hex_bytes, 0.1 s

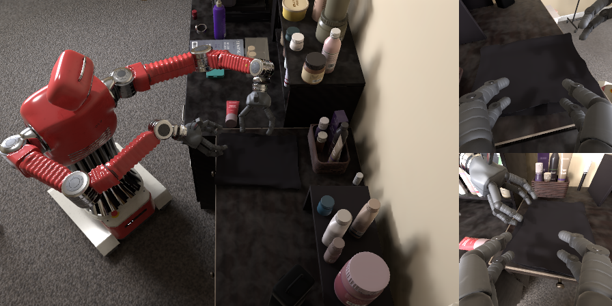R -43 1210 877, 85 50 16, 19 -1 -98, 76, tips 18 -46 147, 18 46 147, -18 46 147, -18 -46 147. L 98 1232 940, -9 67 -74, -97 10 21, 86, tips 19 51 147, 18 -51 147, -18 -52 147, -18 52 146. Camera 1300, 0 83 56, 100 0 0

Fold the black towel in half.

7F98557F47E97FE81075380083D8008007C08008007B38008008408008208368038597E17675DA8007CC80180085680180084D8008007C0800
